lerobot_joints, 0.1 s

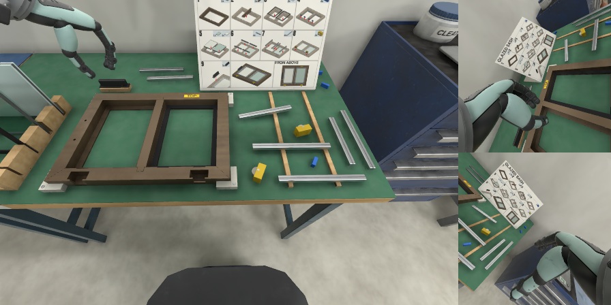R joints 159 11 96 113 36 109 54, 366 -416 349, 0 0 -100, 100 0 0, 81, tips 13 -10 103, 18 89 104, 3 89 105. L joints 85 79 -39 107 124 -98 46, 519 234 230, -4 5 -100, -82 56 6, 26, tips 13 -20 105, 17 -59 105, 4 -59 106. Torso joints 176. Base. Camera 184 -1 430, 56 -2 -83, -3 -100 1
{"right_j1.pos": 159.4, "right_j2.pos": 11.3, "right_j3.pos": 96.5, "right_j4.pos": 112.8, "right_j5.pos": 36.3, "right_j6.pos": 109.1, "right_j7.pos": 54.1, "right_grip.pos": 100, "right_thumb_x.pos": 12.6, "right_thumb_y.pos": -10.3, "right_thumb_z.pos": 103.3, "right_index_x.pos": 17.8, "right_index_y.pos": 89.0, "right_index_z.pos": 104.3, "right_middle_x.pos": 3.4, "right_middle_y.pos": 89.5, "right_middle_z.pos": 105.3, "left_j1.pos": 84.9, "left_j2.pos": 79.0, "left_j3.pos": -39.3, "left_j4.pos": 107.3, "left_j5.pos": 124.2, "left_j6.pos": -98.3, "left_j7.pos": 46.4, "left_grip.pos": 32, "left_thumb_x.pos": 12.9, "left_thumb_y.pos": -20.1, "left_thumb_z.pos": 104.7, "left_index_x.pos": 17.3, "left_index_y.pos": -58.6, "left_index_z.pos": 105.2, "left_middle_x.pos": 3.8, "left_middle_y.pos": -58.6, "left_middle_z.pos": 105.6, "t1.pos": 175.8, "forward.pos": 0.0, "left.pos": 0.0, "turn_left.pos": 0.0}

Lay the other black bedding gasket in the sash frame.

{"right_j1.pos": 159.3, "right_j2.pos": 11.3, "right_j3.pos": 96.5, "right_j4.pos": 112.8, "right_j5.pos": 36.4, "right_j6.pos": 109.1, "right_j7.pos": 54.1, "right_grip.pos": 100, "right_thumb_x.pos": 12.6, "right_thumb_y.pos": -10.2, "right_thumb_z.pos": 103.3, "right_index_x.pos": 17.8, "right_index_y.pos": 89.0, "right_index_z.pos": 104.3, "right_middle_x.pos": 3.4, "right_middle_y.pos": 89.4, "right_middle_z.pos": 105.3, "left_j1.pos": 80.0, "left_j2.pos": 87.6, "left_j3.pos": -37.2, "left_j4.pos": 107.9, "left_j5.pos": 124.1, "left_j6.pos": -95.3, "left_j7.pos": 45.8, "left_grip.pos": 32, "left_thumb_x.pos": 13.1, "left_thumb_y.pos": -20.0, "left_thumb_z.pos": 104.7, "left_index_x.pos": 17.3, "left_index_y.pos": -58.2, "left_index_z.pos": 105.9, "left_middle_x.pos": 3.8, "left_middle_y.pos": -58.6, "left_middle_z.pos": 105.5, "t1.pos": 175.9, "forward.pos": 0.0, "left.pos": -0.1, "turn_left.pos": 0.0}
